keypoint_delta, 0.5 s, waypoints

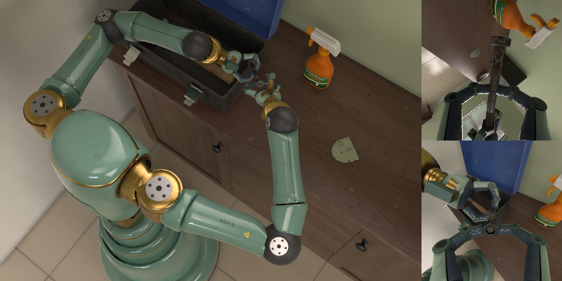R 47 1057 550, -23 52 82, 97 14 18, 12, tips 0 -13 84, 0 10 84. L 43 1090 591, 81 58 -12, 53 -62 57, 3, tips 0 9 84, 0 -5 84. Camera 1337, -6 93 36, 100 6 0

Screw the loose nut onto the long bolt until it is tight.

R500500501520489512476512485t500507496i500490495 L500500500498503497503497502t500487491i500522477
